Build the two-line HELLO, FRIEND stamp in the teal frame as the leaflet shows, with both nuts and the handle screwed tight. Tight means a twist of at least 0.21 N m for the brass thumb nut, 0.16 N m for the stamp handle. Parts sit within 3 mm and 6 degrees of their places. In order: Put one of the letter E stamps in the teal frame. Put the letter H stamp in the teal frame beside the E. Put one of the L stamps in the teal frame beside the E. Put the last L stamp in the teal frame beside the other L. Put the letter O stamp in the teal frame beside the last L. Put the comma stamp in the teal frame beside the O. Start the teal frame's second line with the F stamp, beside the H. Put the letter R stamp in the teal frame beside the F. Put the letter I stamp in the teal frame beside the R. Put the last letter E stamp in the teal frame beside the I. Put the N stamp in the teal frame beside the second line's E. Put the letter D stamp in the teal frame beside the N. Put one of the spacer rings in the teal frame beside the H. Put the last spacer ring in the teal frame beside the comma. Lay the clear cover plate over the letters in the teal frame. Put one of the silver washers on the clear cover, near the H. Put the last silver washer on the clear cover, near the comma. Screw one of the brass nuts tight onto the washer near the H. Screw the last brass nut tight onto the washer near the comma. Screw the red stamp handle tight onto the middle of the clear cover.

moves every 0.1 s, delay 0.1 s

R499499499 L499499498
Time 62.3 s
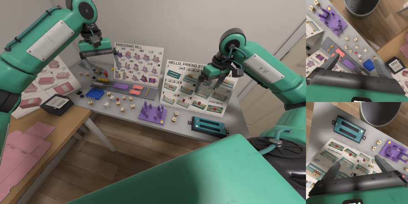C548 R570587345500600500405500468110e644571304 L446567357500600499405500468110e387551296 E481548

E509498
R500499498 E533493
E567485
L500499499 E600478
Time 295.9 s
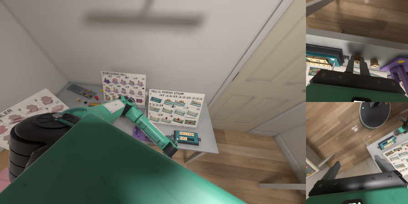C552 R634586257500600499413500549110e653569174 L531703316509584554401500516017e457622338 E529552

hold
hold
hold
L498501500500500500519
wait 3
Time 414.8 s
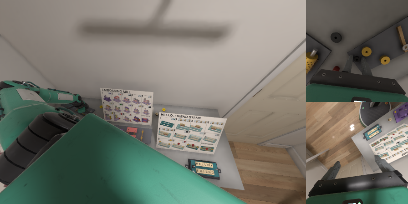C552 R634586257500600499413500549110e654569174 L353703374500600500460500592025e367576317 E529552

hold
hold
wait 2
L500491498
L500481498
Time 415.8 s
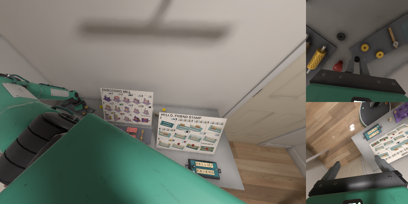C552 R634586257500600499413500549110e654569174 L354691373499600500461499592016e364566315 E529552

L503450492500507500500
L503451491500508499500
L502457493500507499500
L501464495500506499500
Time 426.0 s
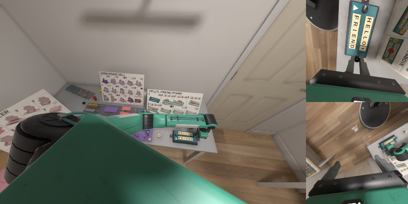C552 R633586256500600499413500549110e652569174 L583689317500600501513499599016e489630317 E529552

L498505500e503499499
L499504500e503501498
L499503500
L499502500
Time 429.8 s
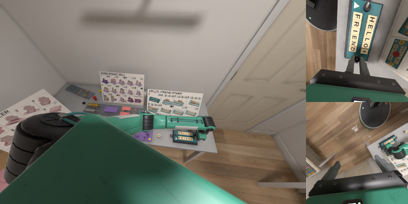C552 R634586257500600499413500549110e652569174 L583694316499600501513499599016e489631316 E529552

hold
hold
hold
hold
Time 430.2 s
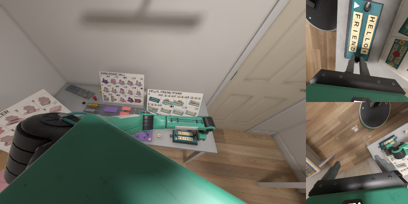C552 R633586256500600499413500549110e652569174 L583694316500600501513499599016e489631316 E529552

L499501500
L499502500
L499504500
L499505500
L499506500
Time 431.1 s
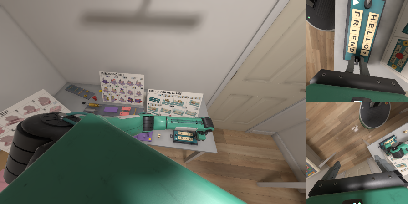C552 R633586256500600499413500549110e652569174 L583698316499600501513499599016e490631315 E529552

hold
hold
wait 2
L499499500500500500515
L499499500500500500511
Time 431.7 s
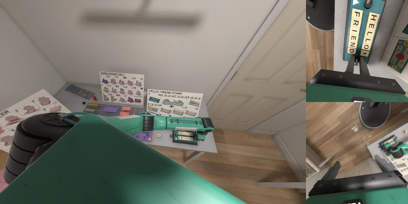C552 R633586256500600499413500549110e652569174 L583698316499600501513499599016e490631315 E529552

hold
hold
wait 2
L498491499
L497481499
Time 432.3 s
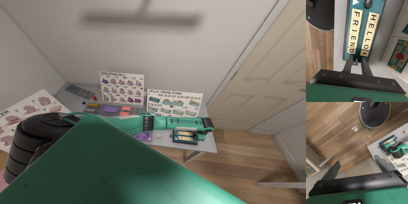C552 R633586256500600499413500549110e652569174 L583698317499600501513499599027e490631315 E529552

L496471501
L492465502
L478467504500501500500
L463474506500502500540
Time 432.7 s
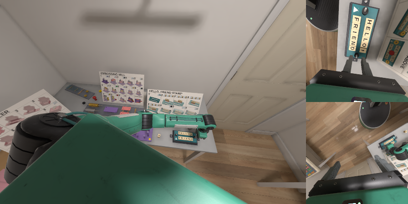C552 R633586256500600499413500549110e652569174 L581687317500600501513499599027e487630318 E529552

L454481508500502500540
L452484510500502500540
L451484510500502500526e457498517
L451482510
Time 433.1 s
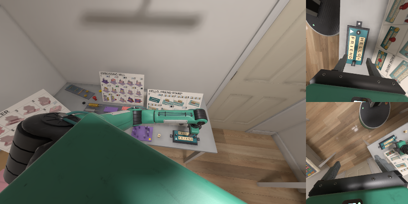C552 R633586256500600499413500549110e653569174 L564678320500600501516499599068e471632325 E529552

L452482510500502501500
L453483510
L452484511499502501500
L450485511499502500500
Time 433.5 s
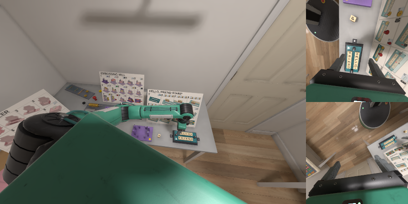C552 R634586256500600499413500549110e653569174 L542670325500600502519498598076e448629332 E529552

L450486510500502500500
L450487509500502501500
L450489509
L450490510500502500500
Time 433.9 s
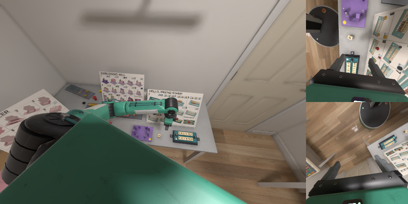C552 R634586256500600499413500549110e653569174 L525665329500600502522498598076e432625334 E529552

L450491512500502500500
L449493513
L448493515500501501500
L449493516
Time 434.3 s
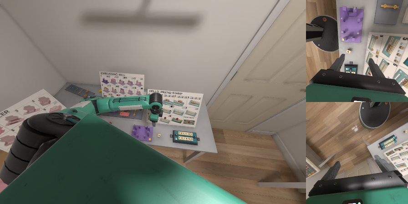C552 R634586256500600499413500549110e653569173 L504661334500600501524499597076e411617333 E529552

L449494516500502500500
L449495515
L449496514500501500500
L449496514500501500500
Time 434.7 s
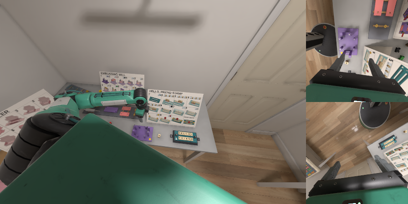C552 R634586256500600499413500549110e653569173 L482659341500600502526498597076e390603329 E529552

L450496513500502500500
L450497513
L451498514500501500500
L452497514500502500500
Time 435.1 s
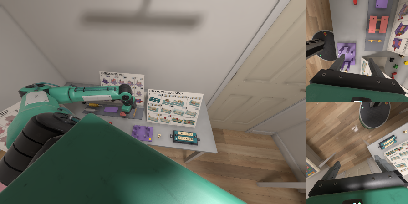C552 R634586256500600499413500549110e653569174 L461657348500600501528499596076e373583323 E529552

L452497514500502500500
L450497513500502500500
L450499513500502500500
L452501514500502500500
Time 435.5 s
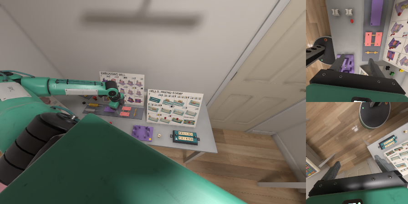C552 R634586257500600499413500549110e653569174 L438657355500600501531499595076e364558315 E529552

L453502514500502501500
L452502513500502501500
L451501513500502500500
L450501514500502500500
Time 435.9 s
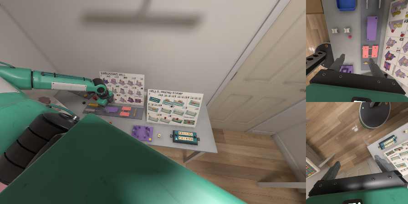C552 R634586257500600499413500549110e653569174 L421658360500600501534499594076e362548312 E529552

L451501513500502500500
L451500512500502500500
L451500512501502500500
L451501512501502500500
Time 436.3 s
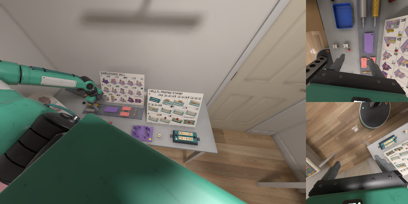C552 R634586257500600499413500549110e653569174 L400658367500600501537499593076e362539310 E529552

L452501512500502501500
L452501513500502501500
L452501513500502500500
L452502513500503500500
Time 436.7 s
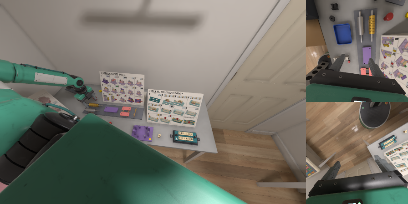C552 R634586257500600499413500549110e653569174 L379659372500600501539499592076e362538309 E529552

L452502513
L451501512501502501500
L452500512501502501500
L455499511500502500500
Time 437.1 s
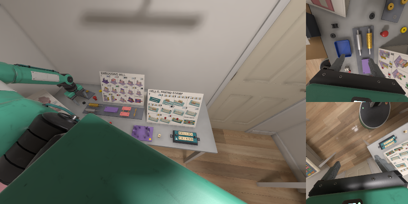C552 R634586257500600499413500549110e654569174 L359660379500600501542499591076e362542309 E529552

L460499510500502500500
L466500508
L474501506500501501500
L482500504
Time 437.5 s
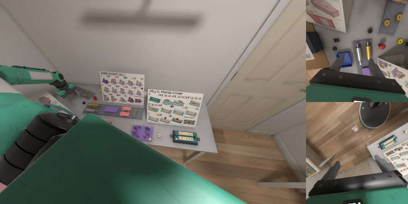C552 R634586257500600499413500549110e654569174 L342661383501600501545499589076e362550311 E529552

L491499502
hold
hold
hold
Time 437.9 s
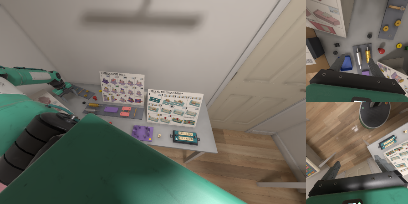C552 R634586257500600499413500549110e654569174 L337661385500600501545499589076e362553312 E529552

hold
hold
L501499498
hold
L501498498
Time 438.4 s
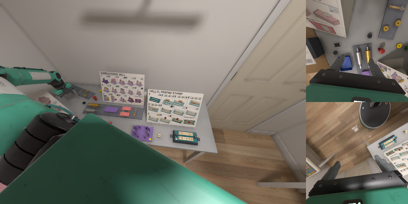C552 R634586257500600499413500549110e654569174 L337661385500600501545499589076e362553312 E529552

L501498498
hold
hold
B501502500
B505508500
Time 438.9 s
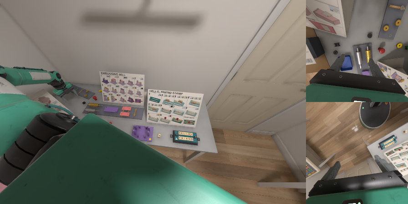C552 R634586257500600499413500549110e654569174 L337661385500600501545499589076e362553312 E529552

B510517501
B515526502
B520535502
B525542502
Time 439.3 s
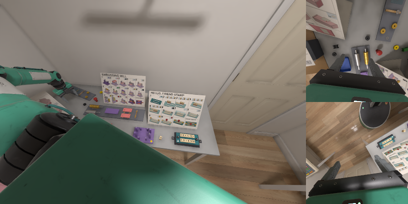C551 R634586257500600500413500549110e653570176 L337660386499600501545499589076e361553314 E529552

B529548503
B531553504
B533557504
B534559503
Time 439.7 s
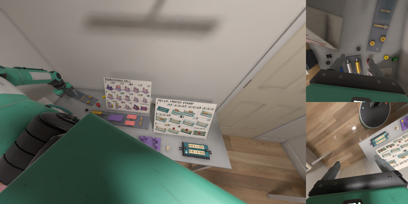C552 R634586257500600499413500549110e653570174 L337661385500600501545499589076e362553313 E529552

B535560503
B535559504
B533557504
B531553503
